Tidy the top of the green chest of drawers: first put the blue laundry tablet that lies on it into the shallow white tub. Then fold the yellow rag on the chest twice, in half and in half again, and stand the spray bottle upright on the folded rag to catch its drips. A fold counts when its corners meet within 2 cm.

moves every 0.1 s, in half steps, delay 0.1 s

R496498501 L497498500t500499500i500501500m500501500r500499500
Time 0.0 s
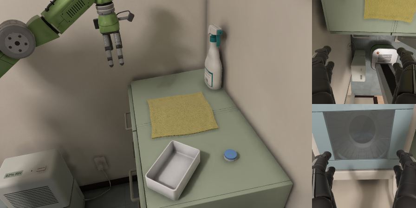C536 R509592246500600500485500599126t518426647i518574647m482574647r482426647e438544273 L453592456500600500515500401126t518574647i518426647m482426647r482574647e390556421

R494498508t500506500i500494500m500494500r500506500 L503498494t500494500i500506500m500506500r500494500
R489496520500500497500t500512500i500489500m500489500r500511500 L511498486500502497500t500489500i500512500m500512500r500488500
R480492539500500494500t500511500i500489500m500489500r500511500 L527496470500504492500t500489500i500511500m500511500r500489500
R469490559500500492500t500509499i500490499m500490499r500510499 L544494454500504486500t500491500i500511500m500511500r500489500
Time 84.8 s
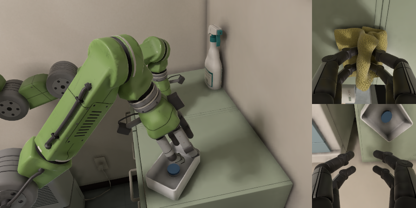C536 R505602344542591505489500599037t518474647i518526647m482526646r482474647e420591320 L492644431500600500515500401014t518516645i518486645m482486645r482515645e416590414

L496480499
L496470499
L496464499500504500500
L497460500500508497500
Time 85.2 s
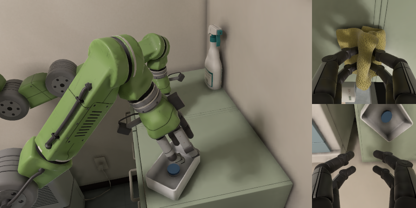C536 R505602344542591505489500599037t518474647i518526647m482526646r482474647e420591320 L492641431500600500515500401016t518517646i518485646m482485646r482517646e416588414

L496468501499516496500m500499500r500501500
L494478503496522493500t500503500i500496500m500496501r500503500
L493488504494530491500t500507500i500492500m500492500r500507500
L493494507494534491500t500507500i500491500m500492500r500507500
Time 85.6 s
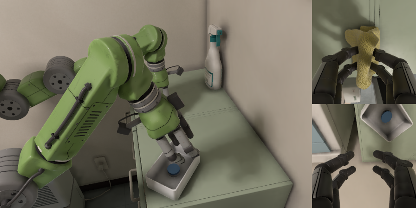C536 R505602344542591505489500599037t518474647i518526647m482526646r482474647e420591320 L491635431503600498505498400017t518517647i518484646m482484646r482518646e415586414

L493496504493536490500m500494500
L493496504493536490500
L493498504493536490500
L494498506493536490500
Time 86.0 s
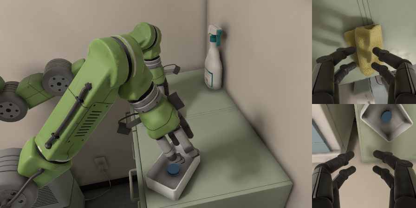C536 R505602344542591505489500599037t518474647i518526647m482526646r482474647e420591320 L491634432509599492479494402033t518524647i518476646m482476646r482524646e412589417

L493498504493536490500
L494496506493536490500
L496498504493536490500
L494498506493534490500
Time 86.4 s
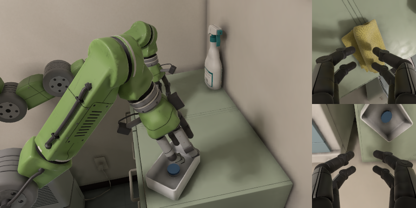C536 R505602344542591505489500599037t518474647i518526647m482526646r482474647e420591320 L490634433513598484454492411033t518524647i518475646m482476646r482525646e411591419

L493498504494534489500
L493498504494536489500
L493498504494536491500
L494496506494536491500
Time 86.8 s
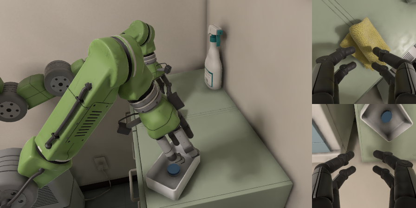C536 R505602344542591505489500599037t518474647i518526647m482526646r482474647e420591320 L489634434515596477433492426033t518524647i518475646m482476646r482525646e410592422

L496496504493536490500
L494498506493536490500
L493498504493536490500
L494498503494536489500
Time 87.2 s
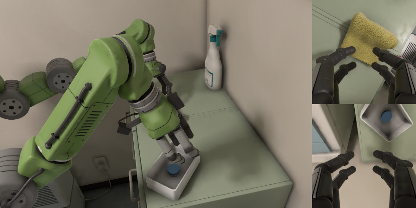C536 R505602344542591505489500599037t518474647i518526647m482526646r482474647e420591320 L489633435514594468416494446033t518524647i518475646m482476646r482525646e410591425

L496496504494534489500
L496496504494530491500
L496496501496524493500
L496498501499516496500
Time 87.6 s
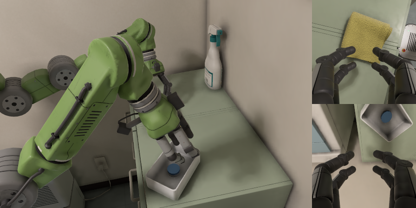C536 R505602344542591505489500599037t518474647i518526647m482526646r482474647e420591320 L488633436512591461405499468033t518524647i518475646m482476646r482525646e412590428

L496500499499508499500
hold
hold
hold
